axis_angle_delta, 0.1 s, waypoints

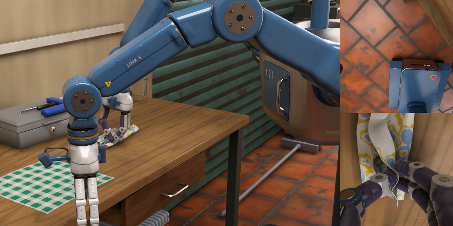R 540 -332 27, 15 -9 -99, -84 51 -17, 0, tips 0 -7 147, 12 6 148, -12 5 148. L 660 225 70, 0 0 -100, 0 -100 0, 126, tips 0 75 145, 12 -74 147, -12 -74 147. Camera 717 1201 567, -21 -93 -29, -98 22 1

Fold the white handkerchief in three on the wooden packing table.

right position: 0.0 0.0 0.0; rotation: -0.54 -0.84 0.10 0.5; thumb: 0.0 1.3 -0.6; index: 0.0 -1.1 -0.4; middle: 0.0 -1.0 -0.5
left position: 0.0 0.0 0.0; rotation: -0.01 -1.00 -0.02 0.1
